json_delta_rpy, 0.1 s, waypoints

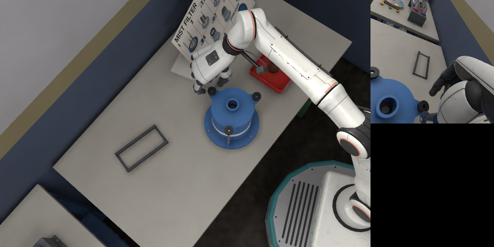R 655 -204 1082, 1 0 -100, 78 62 0, 24, tips 21 35 176, 22 98 178, 9 62 105, -14 57 94, -30 55 85. Camera 474 298 2308, 18 -27 -95, -95 -29 -9

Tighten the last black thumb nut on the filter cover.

{"arm": {"position": {"x": 0.4, "y": 0.1, "z": 2.4}, "rotation": {"roll": 0.5, "pitch": 0.3, "yaw": 6.4}, "thumb": {"thumb_x": 0.1, "thumb_y": -0.1, "thumb_z": 0.0}, "index": {"index_x": -0.4, "index_y": 0.3, "index_z": -0.1}, "middle": {"middle_x": -0.1, "middle_y": 0.1, "middle_z": -0.1}, "ring": {"ring_x": 0.0, "ring_y": 0.2, "ring_z": -0.2}, "little": {"little_x": 0.1, "little_y": 0.0, "little_z": 0.1}}}
